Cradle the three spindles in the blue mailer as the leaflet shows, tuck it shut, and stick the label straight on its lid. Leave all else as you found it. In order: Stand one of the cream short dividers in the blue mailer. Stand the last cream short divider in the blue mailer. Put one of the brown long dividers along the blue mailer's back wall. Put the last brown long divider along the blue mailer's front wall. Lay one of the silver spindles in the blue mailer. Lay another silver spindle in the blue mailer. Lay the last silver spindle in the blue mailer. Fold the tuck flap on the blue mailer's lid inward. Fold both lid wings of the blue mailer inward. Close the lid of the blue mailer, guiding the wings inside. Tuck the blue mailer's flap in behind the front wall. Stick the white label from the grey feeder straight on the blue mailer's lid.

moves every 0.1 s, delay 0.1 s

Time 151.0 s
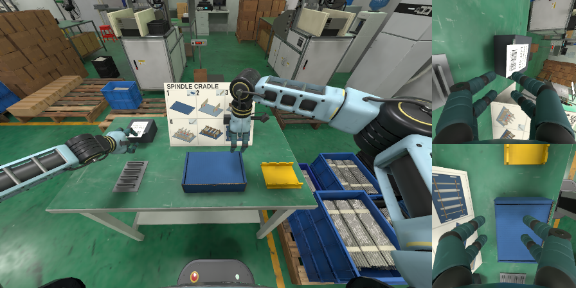C547 R520598343499600504501504400060t518462631i519538631m481538631r481462631e584543297 L408612359500561579498421561024t518520631i519480631m481480631r481520631e376559248 E500547

L492503500
hold
hold
hold
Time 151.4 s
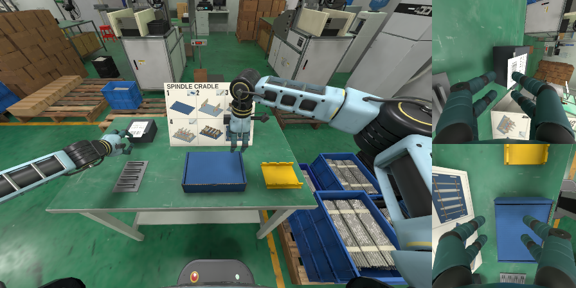C547 R520598343499600504501504400060t518462631i519538631m481538631r481462631e584543297 L403614360499558582499418558024t518520631i519480631m481480631r481520631e376559247 E500547

hold
hold
L501498500
R502500499
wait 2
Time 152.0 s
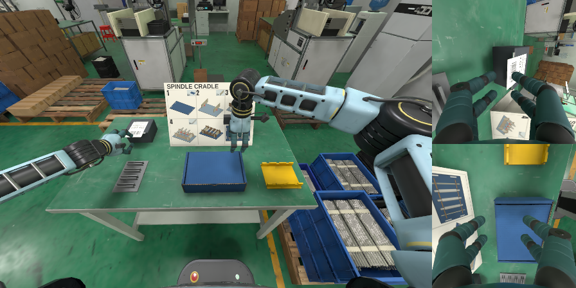C547 R520598343499600504501504400060t518462631i519538631m481538631r481462631e584543297 L403614360498558582499418558024t518520631i519480631m481480631r481520631e376559247 E500547

hold
L501503507501500500500
L502508516
L502510523
L501509525e509510525
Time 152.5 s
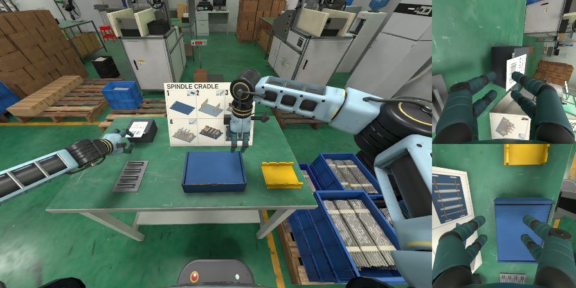C547 R521598343499600504501504400060t518462631i519538631m481538631r481462631e584543297 L403615362498557582499418557024t518520631i519480631m481480631r481520631e377561249 E500547

L501505523
R501499498 L501502519
L501500511
hold
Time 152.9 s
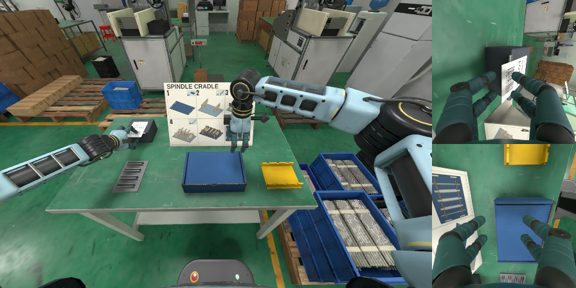C547 R520598343499600504501504400060t518462631i519538631m481538631r481462631e585543297 L403618371499557582499418557024t518520631i519480631m481480631r481520631e379564256 E500547

L501499500
hold
hold
Lt500496500i500506500m500505500r500495500
hold
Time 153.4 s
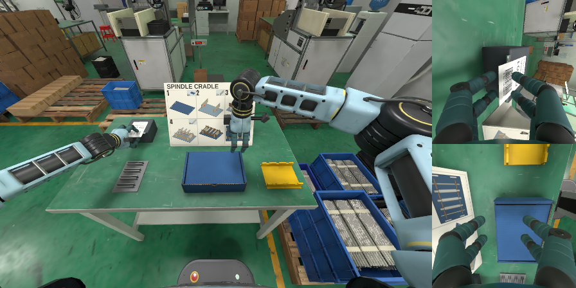C547 R520598343499600504501504400060t518462631i519538631m481538631r481462631e585543297 L403618372498557582499418557023t518520631i519480631m481480631r481520631e380564258 E500547

Lt500496500i500506500m500505500r500495500
Lt500496500i500506500m500505500r500495500
Lt500496500i500506500m500505500r500495500
Lt500496500i500506500m500505500r500495500
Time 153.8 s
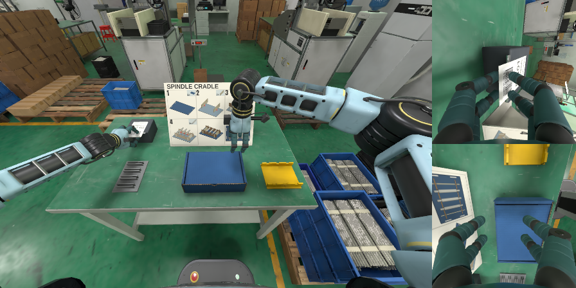C547 R520598343499600504501504400060t518462631i519538631m481538631r481462631e585543297 L403618372498557582499418557010t518514631i519487631m481487631r481514631e380564258 E500547

Lt500496500i500506500m500505500r500495500
Lt500496500i500506500m500505500r500495500
Lt500496500m500505500r500495500
Lt500499500i500502499m500502499r500498499
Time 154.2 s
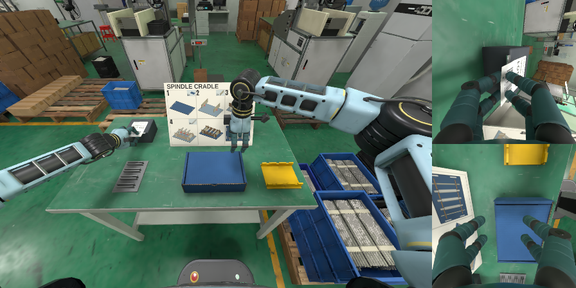C547 R520598343499600504501504400060t518462631i519538631m481538631r481462631e585543297 L403618372498557582499418557000t518510631i519493632m481492631r481509631e380564258 E500547

Lt500494497i500511494m500510495r500490495
Lt500489494i500519489m500518490r500481490
Lt500485492i500523486m500522487r500476486
Lt500487493
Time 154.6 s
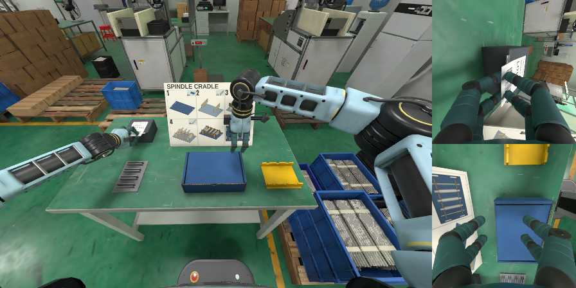C547 R520598343499600504501504400060t518462631i519538631m481538631r481462631e584543297 L403617372498557582499418557000t518508630i519495631m481495630r481508631e380564258 E500547

Lm500520488
Lr500478487
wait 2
L501494488
L502486478
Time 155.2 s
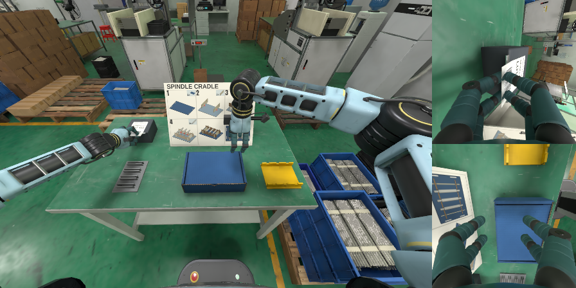C547 R520598343499600504501504400060t518462631i519538631m481538631r481462631e585543297 L403617372499557582499418557000t518507630i519496630m481495630r481507630e380564257 E500547

L503479466
R501498496501500500500 L506472460
L515471462i500519489m500519489r500479488
L526472465
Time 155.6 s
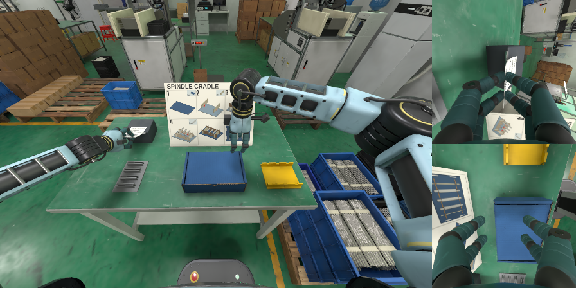C547 R520598343499600505501505400060t518462631i519538631m481538631r481462631e585543297 L404610362498557582499418557000t518507630i519497630m481496630r481506630e377560250 E500547

L537471467
L546470468
L552472469500500500500
L557476471
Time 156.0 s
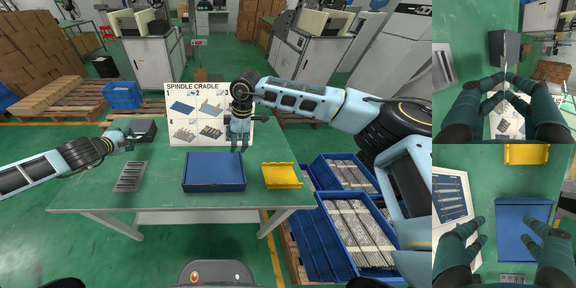C547 R520598343499600504501504400060t518462631i519538631m481538631r481462631e584543297 L417600350498557582499418557000t518507629i519496630m481495630r481506630e375556243 E500547

R501499499 L560483474
L562488478
L565492482e516518547
L566494484e523519555
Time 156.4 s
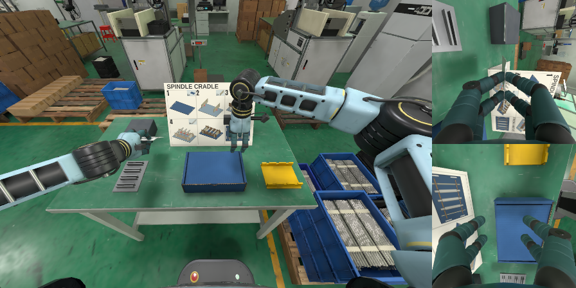C547 R520598343499600505501505400060t518462631i519538631m481538631r481462631e584543297 L437595342498557582498418557000t518507629i519496630m481495630r481506630e377559250 E500547

L567496485500500500500
L567498484
L566499484
L565501483e553520554
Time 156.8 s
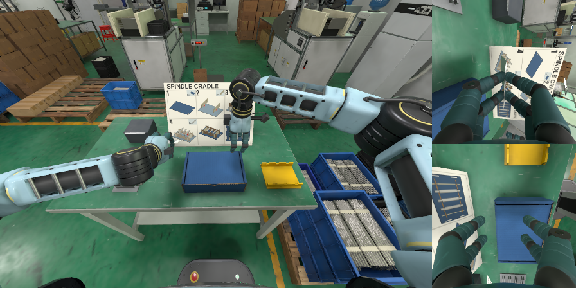C547 R520598343499600505501505400060t518462631i519538631m481538631r481462631e584543297 L463594336498557582498418557000t518507629i519496630m481495630r481506630e390568274 E500547

L565502481e558507552
L564501480e561493549
L562501479e563479545
L557501480e561472537
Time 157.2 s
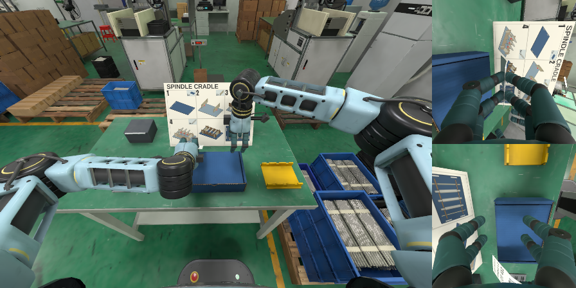C547 R520598343499600505501505400060t518462631i519538631m481538631r481462631e584543297 L483595330498557582498418557000t518507629i519496630m481495630r481506630e406570288 E500547

L547501483e552475526
L535500487e540480516
L520500492e523487508
hold
